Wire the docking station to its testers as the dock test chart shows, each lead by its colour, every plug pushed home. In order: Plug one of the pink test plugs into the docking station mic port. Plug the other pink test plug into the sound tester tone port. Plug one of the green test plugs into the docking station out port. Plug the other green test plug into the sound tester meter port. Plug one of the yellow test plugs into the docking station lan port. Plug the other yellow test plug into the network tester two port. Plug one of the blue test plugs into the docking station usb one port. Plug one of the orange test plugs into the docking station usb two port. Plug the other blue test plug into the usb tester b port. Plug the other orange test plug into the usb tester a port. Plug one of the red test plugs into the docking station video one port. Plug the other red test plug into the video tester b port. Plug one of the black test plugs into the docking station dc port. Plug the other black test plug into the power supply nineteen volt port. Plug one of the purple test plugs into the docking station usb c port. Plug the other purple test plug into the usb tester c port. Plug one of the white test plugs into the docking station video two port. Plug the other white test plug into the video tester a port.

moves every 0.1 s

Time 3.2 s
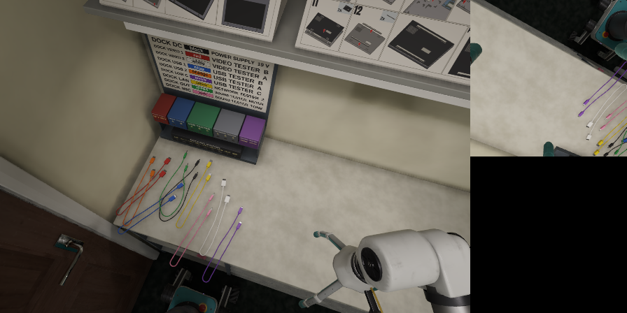C562 R556676261498600501406498534175t500404700i583548700m417548700e577626178

R498499500
B497503500
B490512500
B480524500
B472536500
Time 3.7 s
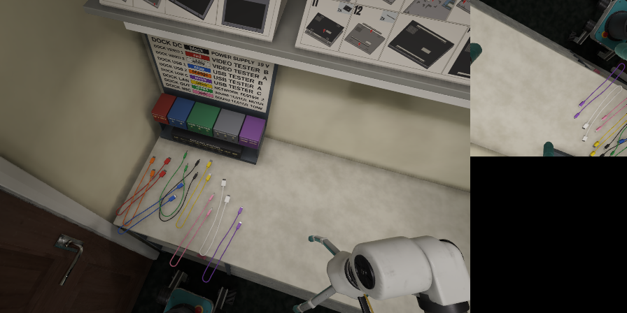C562 R550677257497600501406497534175t500404700i583548700m417548700e571625176

B465544500
B462547500
R495496503 B462545500
B466540500
B473532500
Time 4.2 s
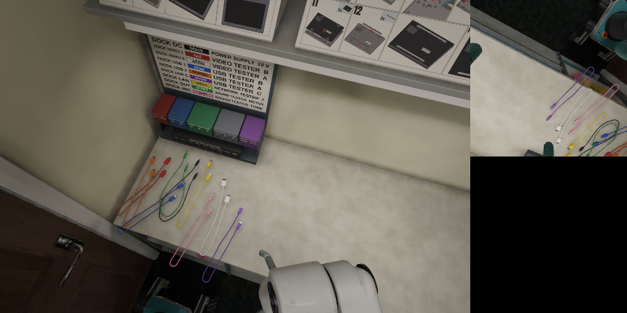C562 R518675248499600500406499534175t500404700i583548700m417548700e543624167

B481521500
B491509500
hold
hold
hold
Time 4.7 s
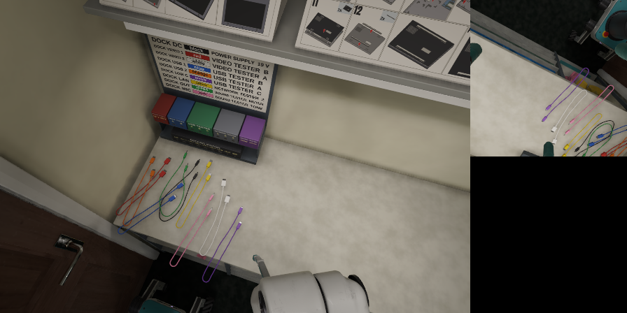C562 R516676246498600501406498534175t500404700i583548700m417548700e537628164

hold
hold
hold
hold
hold
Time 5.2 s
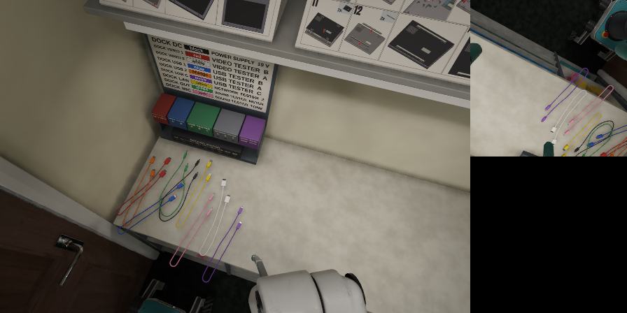C562 R515676246498600500406498534175t500404700i583548700m417548700e536626164

hold
R499499499
hold
R498499500
R497499501
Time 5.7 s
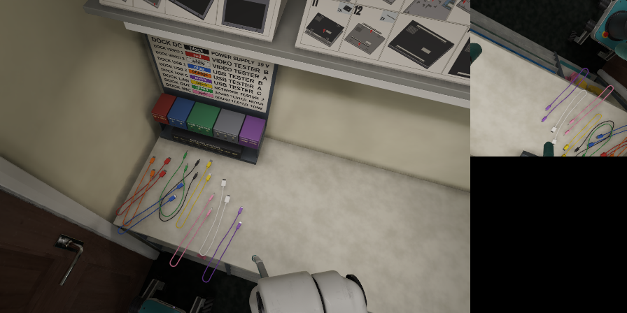C562 R515676246498600501406498534175t500404700i583548700m417548700e536626164

R494500504501498502500
R490501507503496505500e503513499
R484502511506493508500e504518499
R479503515508491511500e505522498
R473502520511489514500e505524499
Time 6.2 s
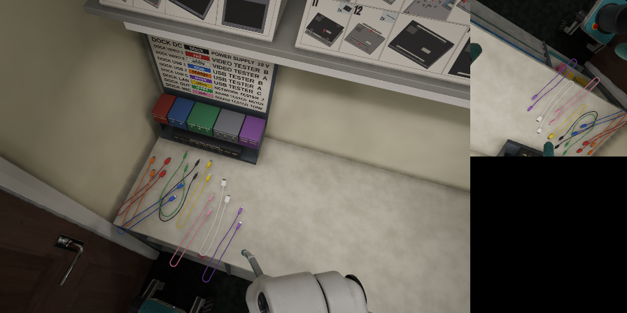C562 R509677251488599507404486525175t500404700i583548700m417548700e537628164

R467501525513487517500e506528501
R462497530516486520500e507532501
R457493534519485522500e507534505
R454486539523484524500e508539505
R451478544526485526500e508541510
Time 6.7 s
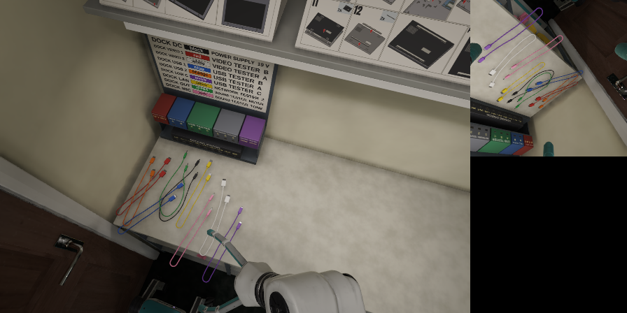C562 R491675265455585526411454495175t500404700i583548700m417548700e539637164

R450469548529486527500e507541513
R452460553531488528500e506536515
R456452555533491529500
R463445559534495529500e505529523
R471442561534499529500e503523523
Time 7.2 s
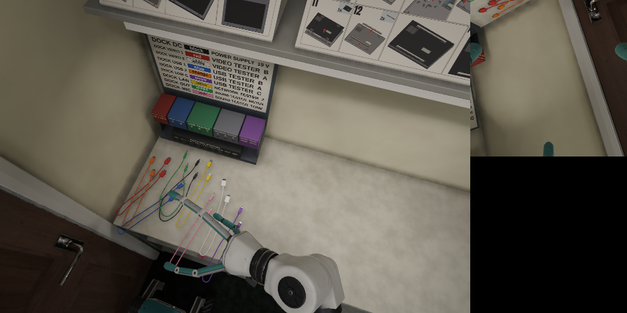C562 R470655288422542546439434456175t500404700i583548700m417548700e542657174

R480440565533504528500e503514522
R488444568530509527500e502515527
R496455571525514524500e501517531
R501468575519518520500e500517535
R503484578513521516500e498515540
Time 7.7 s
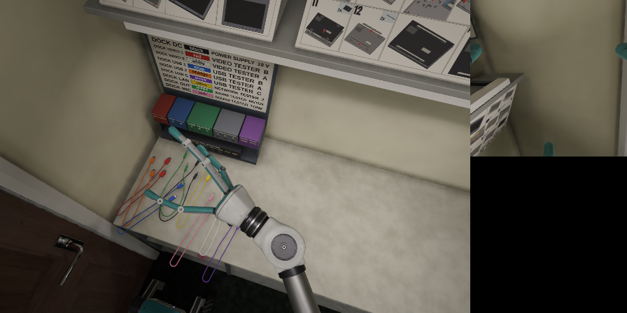C562 R466630320424491564454437437175t500404700i583548700m417548700e543665190

R500500579507523510500e497511542
R492513574501523504500e495508545
R481522564496521498500e494503544
R471527550493519492500e493500542
R462533538491516486500e493496539
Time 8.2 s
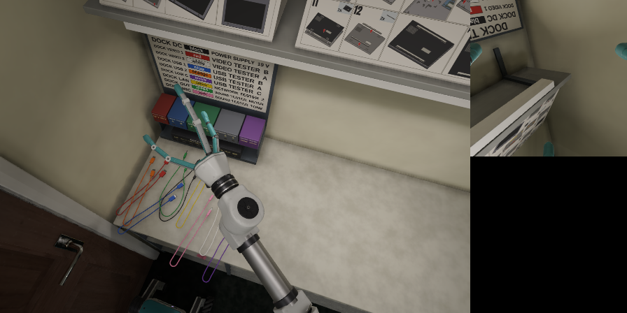C562 R461637351446490583438437452175t500404700i583548700m417548700e541667212

R457539526489513480500e491490540
R456543517488510473500e491485538
R459545508487508467500e490475538
R464546500487506462500e489466537
R472545494488504458500e488461535
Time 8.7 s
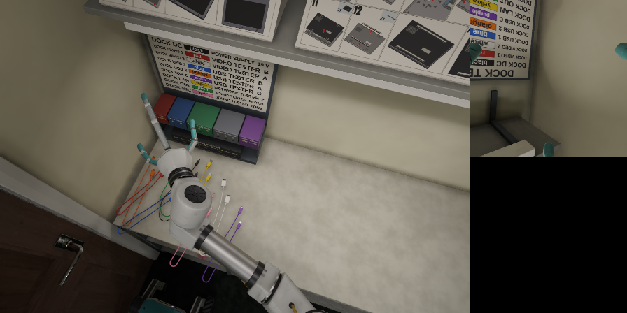C562 R445659358461526588411465470175t500404700i583548700m417548700e536660231

R482544488488502455500
R491542482488501454500
R501538477487500454500
R510532475487500454500
R518526473487500455500e485456517
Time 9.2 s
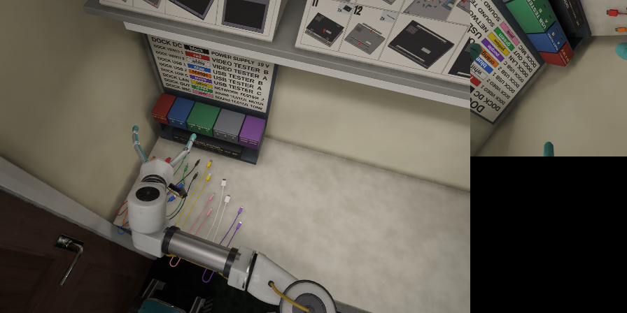C562 R446678349491558581408525472175t500404700i583548700m417548700e530643243

R523519472487499457500e483457514
R527513472488500459500e484459511
R528507473488500462500
R529501475489500465500
R528497477489501469500
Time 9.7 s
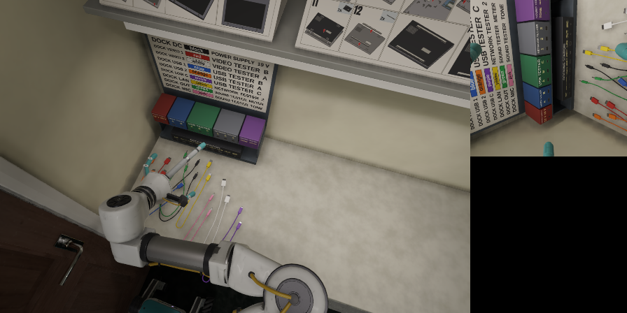C562 R460683338525566571433564463175t500404700i583548700m417548700e523626249

R526494479491501472500e487474503
R522493481492501476500
R518492484493501481500
R513493488495501485500
R509494492496501490500
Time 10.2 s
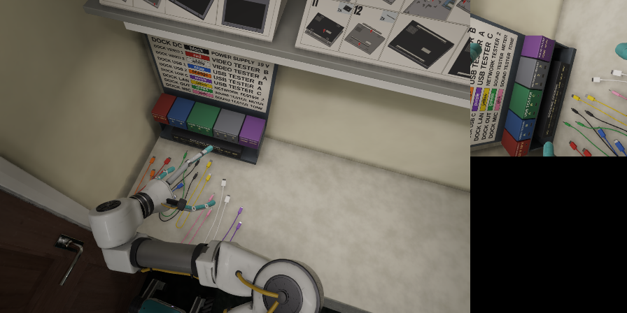C562 R472680329549561563459579455175t500404700i583548700m417548700e518617250

R504496495498501494500
hold
hold
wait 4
R496498499
hold
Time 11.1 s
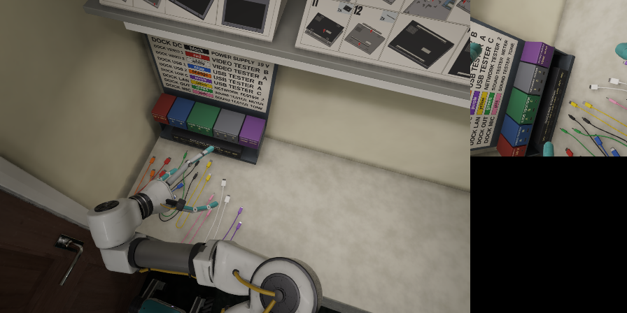C562 R473680328551560561461580454175t500404700i583548700m417548700e517615250

hold
hold
hold
R501513497500498500500t500503500i497498500m503498500
R503528496500496500500t500509500i492496500m508496500
R506545494499494500500t500512500i490494500m510494500
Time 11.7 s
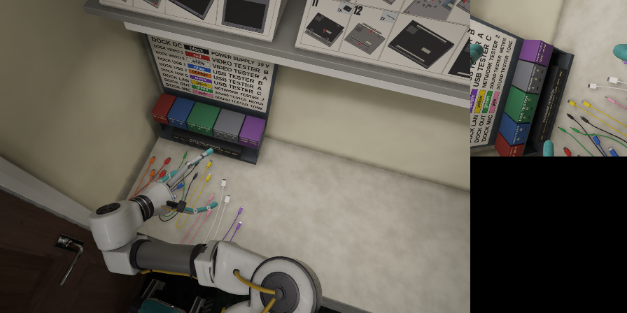C562 R473683328550560562462580453170t500408700i579546700m421546700e518618251

R507554494500493500500t500511500i490494500m510494500e517532495
R508560493500492500500t500511500i490494500m510494500
R507562492500491501500t500511500i490495500m510495500e521548489
R507563493499491501500t500511500i490495500m510495500e524566484
R507563494499491501500t500511500i490494500m510494500e526577478
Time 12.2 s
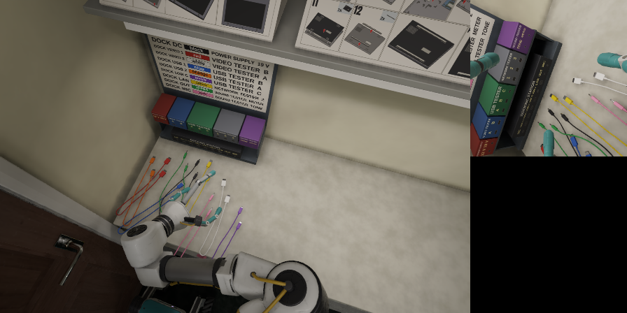C562 R476709325542561567467579449131t500428700i562536700m438536700e526636248

R507563495499491500500t500511500i491494500m509494500e524579470
R507563494500491500500t500511500i491494500m510494500e519571466
R508564492500491500500t500511500i490494500m510494500e516562462
R509565491500491500500t500511500i490494500m510494500e513548463
R509562491500491500500t500512500i490494500m510494500e510542463
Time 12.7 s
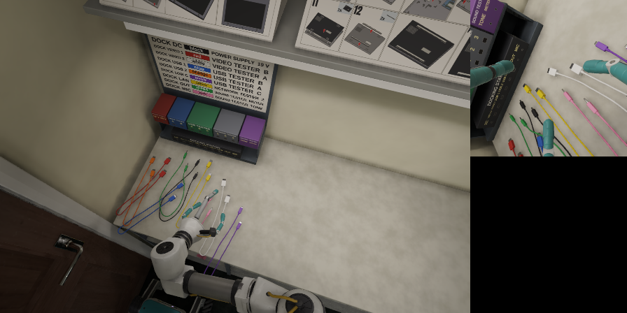C562 R480738323533562571474578443094t500447700i546526700m454526700e533666236

R509557492500492500500t500512500i490494500m510494500e508534466
R507548492500493500500t500512500i490494500m510494500
R504538494500494500500t500512500i489494500m511494500
R501523496t500512500i489494500m511494500
Rt500513500i489494500m511494500
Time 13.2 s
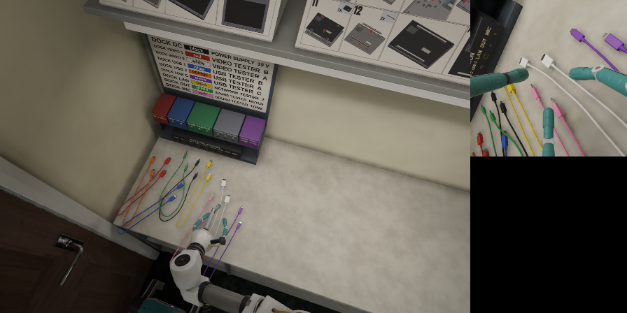C562 R483757321526562574480578441059t500465700i531518700m469518700e534677227

Rt500513500i489494500m511494500
Rt500512500i489494500m511494500
Rt500506500i495497500m505497500
Rt500504500i495497500m505497500
Rt500506498i493496498m507496498
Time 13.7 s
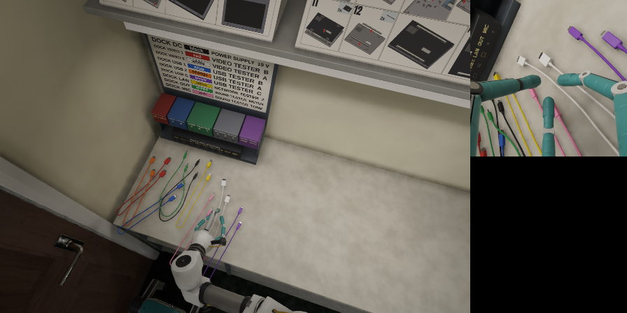C562 R483759321525563574480578441024t500483700i517510700m484510700e534677226

Rt500501500i498499500m502499500
R499498500
hold
hold
R504505508
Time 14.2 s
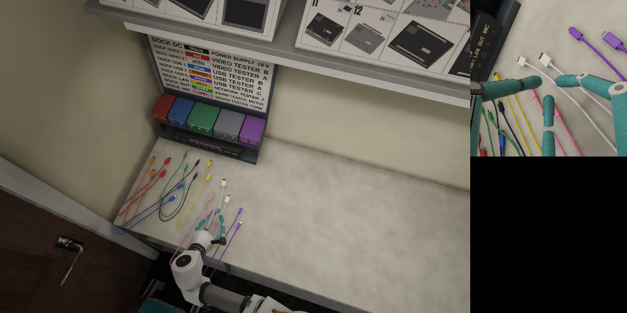C562 R483759321525563574480578441020t500484700i514508700m486508700e534677226

R510510517
R514515525
R515516527
R513515525
R510513522
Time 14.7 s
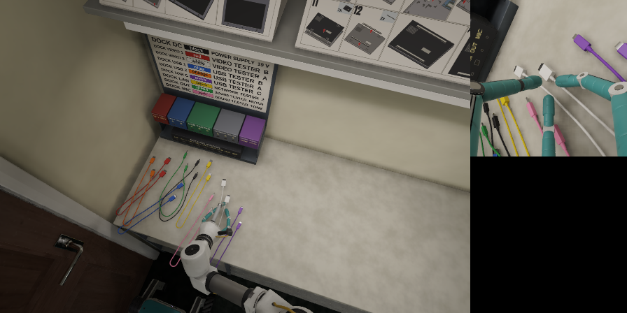C562 R488765330526563574480578441020t500484700i514508700m486508700e533678229

R506511517
R503510512
R502508507
R500506504
R500504502
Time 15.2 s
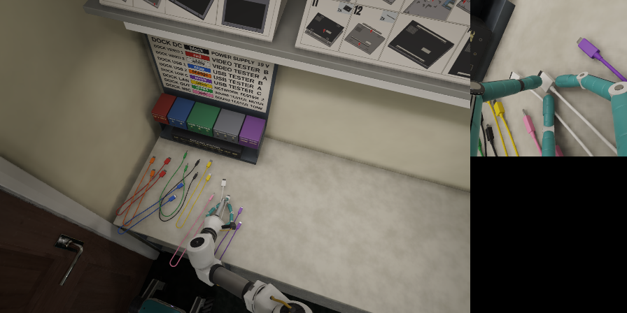C562 R491770336526563574480578441020t500484700i514508700m486508700e531680232

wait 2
R499500500i500501500
hold
Rt500503500i497500500m502500500
R498502499500499500500t500506500i496499500m504499500
R498503498
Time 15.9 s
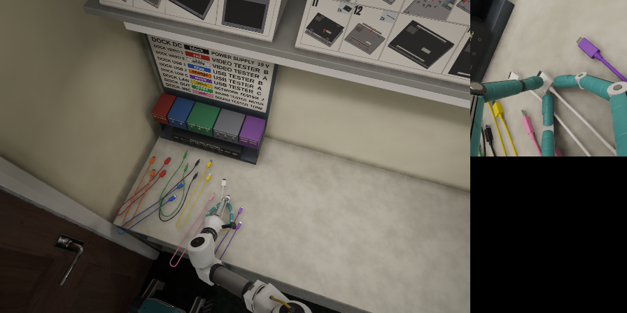C562 R491770336525563574480578441014t500487700i512506699m488506699e531681232

R498503498t500506499i496498500m504499500
Rt500506500i496499501m504499501
Rt500505500i496500500m505500500
Rt500499500i499502500m505500500
Rt500502499i497501499m503501499
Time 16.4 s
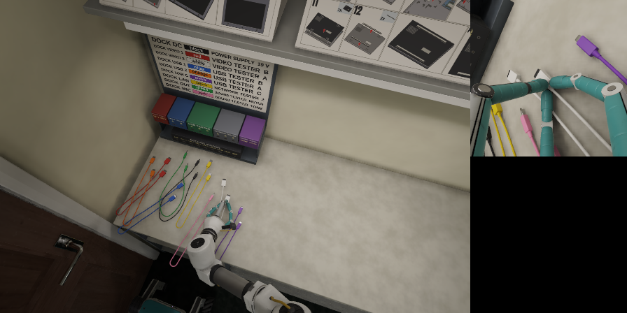C562 R490771336525562574480578441006t500492700i509503700m490503700e531681231

Rt500507497i492498497m508498497
Rt500508498i492498498
hold
R499498500e501496501
R500495501
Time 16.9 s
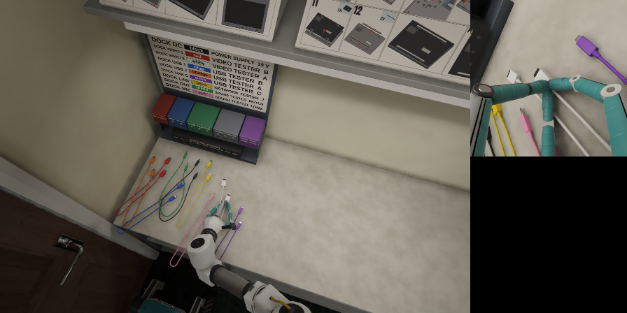C562 R491771336525562574480578441000t500495699i507503699m493503699e531681232

R499491501
R499488500
R498485499
R499483499500501500500
R502479497500503500500
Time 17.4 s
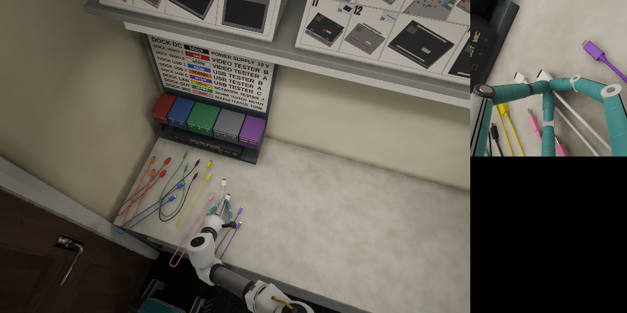C562 R491766336525563574480578441000t500496699i506504699m494504699e532678231

R505473496500506500500
R511466493500509500500
R516461491500511500500
R526463484500513500500e511481485
R536468477500515500500
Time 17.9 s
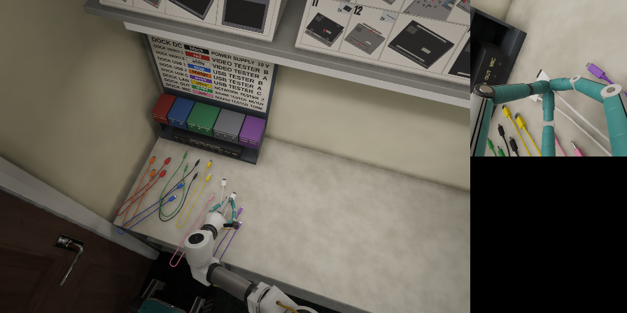C562 R496754333532563571473578443000t500496699i506504699m494504699e535672228

R545480470500516499500
R550490467500517499500
R552499466500517499500
R550505466500517500500
R548512467500517500500e506499474
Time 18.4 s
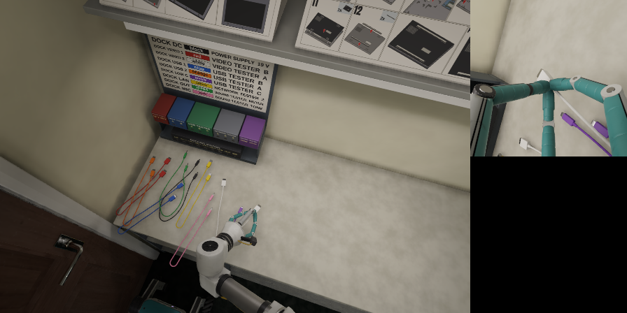C562 R520749318550563560459578452000t500496699i506504699m494504699e540669215

R544520469500516500500e504501480
R534530473500515499500e500507492
R523537478500514499500
R513536485500512499500
R508531491500509500500
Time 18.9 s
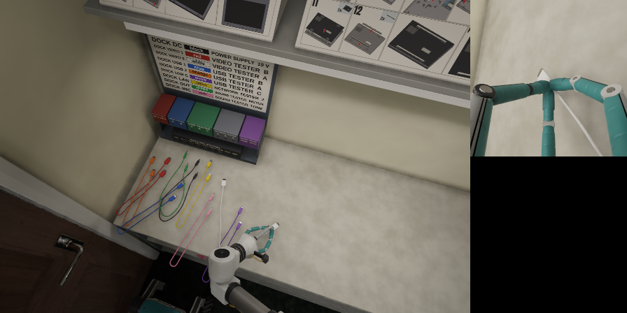C562 R535762306562563547450578462000t500496699i506504699m494504699e540673212

R505523496500506500500
R504516498
R503511501
R503507503
R501504502
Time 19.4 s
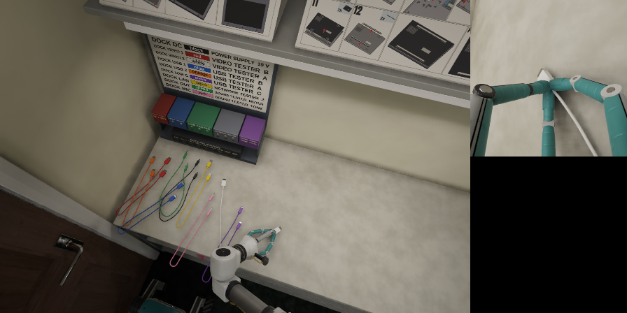C562 R538770305564563544448578465000t500496699i506504699m494504699e538676214

hold
hold
hold
R500499500t500502499i496498498m504498498
R502499500t500496500i501500499m499500500
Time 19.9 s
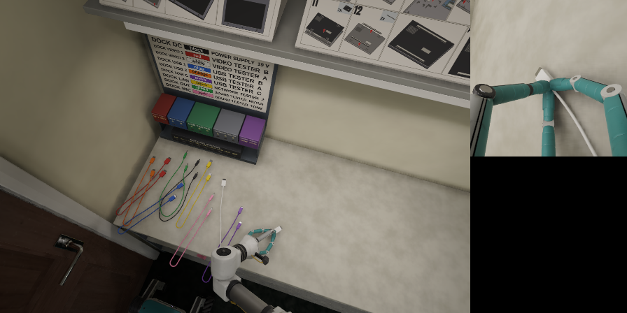C562 R538770305564563544448578465000t500496699i506504699m494504699e538677215

Rt500490500i506503500m494503500
R500497500t500488501i507504501m493504501
R495493497i506504501m494504501
R490488495
R485483492
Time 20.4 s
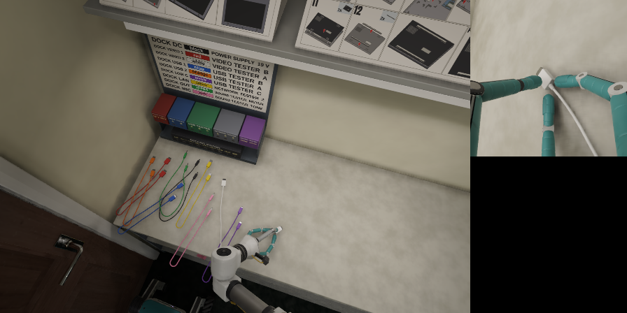C562 R537769305564563544448578465019t500484700i514508699m486508700e538676214

R480480493500498500500
R473477500500493500500
R467475508500487499500e503491498
R461475515500482499500e503489500
R458477519500480500500e503488501
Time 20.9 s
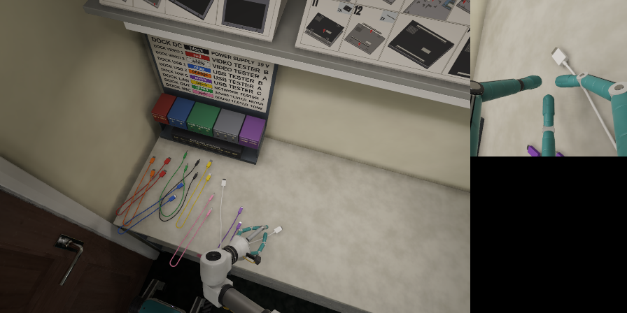C562 R526760306558563552453578458020t500483700i514508700m486508700e539673213

R455480522500479500500
R454484525500478500500
R453491527500478500500
R455497529501478500500
R457502531501478500500
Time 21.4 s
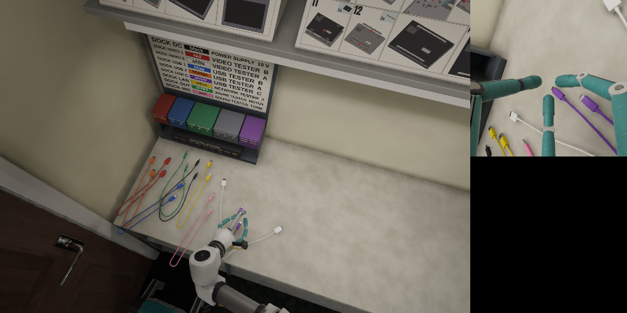C562 R505754319539563567469578446020t500483700i514508700m486508700e539672218

R458504532500478500500e495499517
R459506532500478500500e495497518
R460507531500479500500e494499518
R467508526500482501500e494500515
R474506520500486501500
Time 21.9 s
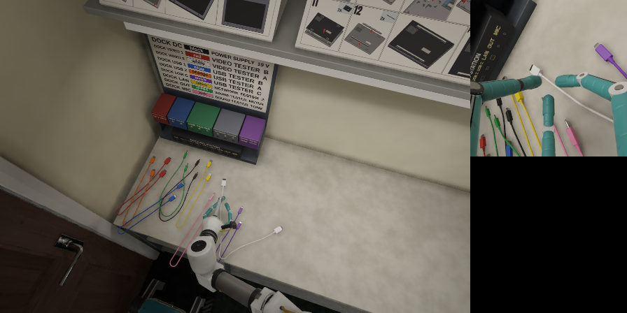C562 R488757333518563576486578439020t500483700i514508700m486508700e536672227

R484503512500491500500
hold
hold
hold
hold
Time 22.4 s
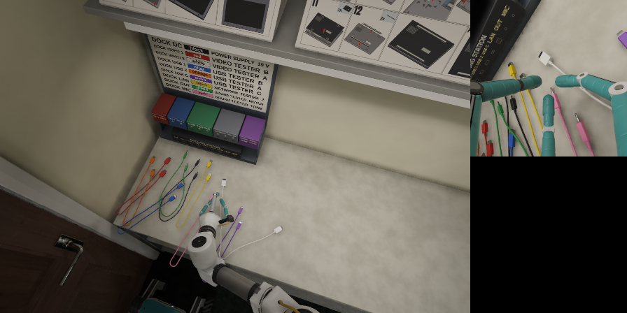C562 R482759337510563577492578438020t500483700i514508700m486508700e535672229

R502504509
R506509519500499500500
R508515530
R508517534500498500500
R506516531
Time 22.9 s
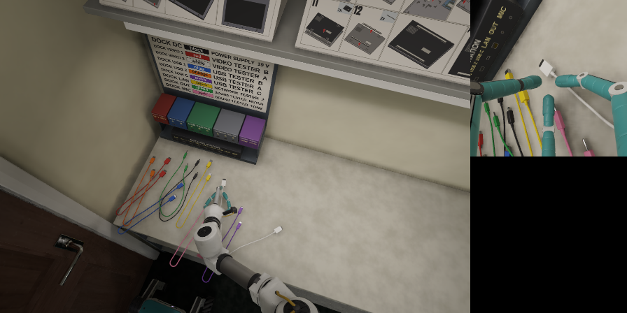C562 R485763346509563577493578438020t500483700i514508700m486508700e532674233

R506513524
R505512517
R503511512
R501509508
R500507505
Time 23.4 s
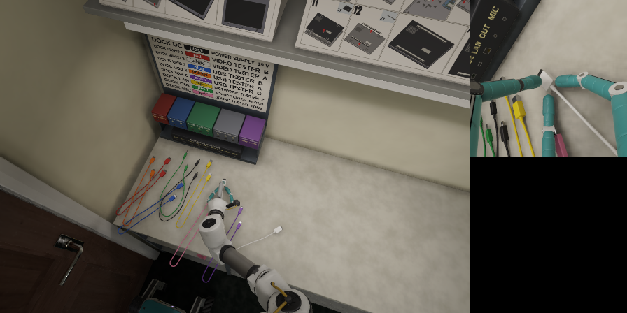C562 R488770354509563577493578438020t500483700i514508700m486508700e529677238

hold
R499501501
hold
hold
hold
R499502499t500503500i498500501m502500501
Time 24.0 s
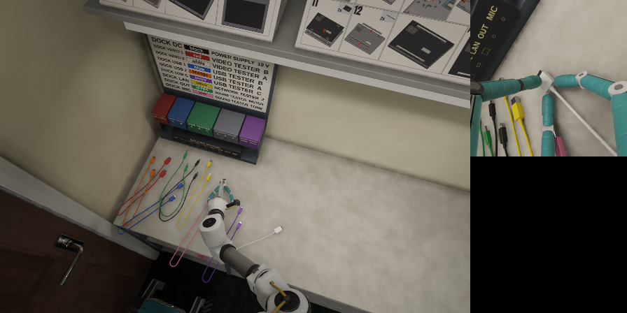C562 R488770355508563577493578438019t500483700i514507699m486507699e529678238

R499503498t500505500i496499501m504499501
R498503498t500505500m505499500
Rt500505500i495499500m506499500
Rt500505500i494499500m506499500
R499501499500500500500t500505500i494500500m505500500
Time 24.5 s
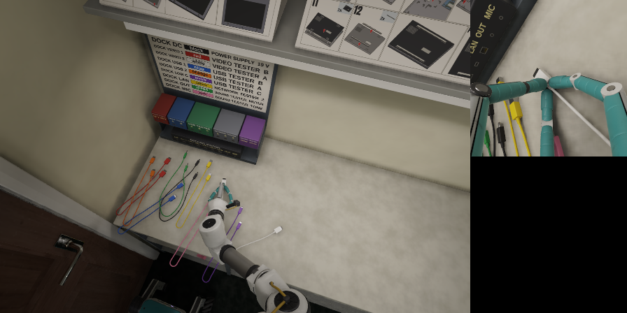C562 R487771354509563577493578438005t500491700i509502700m492502700e528679238

Rt500501500i498502500m502501500
Rt500506498i492498497m508498497
Rt500507498i491498497m509497497
hold
R498498499t500505498
R498495499t500505498
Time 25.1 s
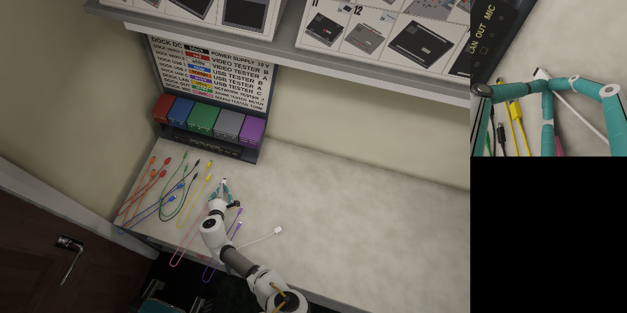C562 R488771354508562578493578438000t500493700i506502699m494502699e528679238

R498492500
R498489500
R498486500
R498484500e504488500
R500478497500503500500e505485499
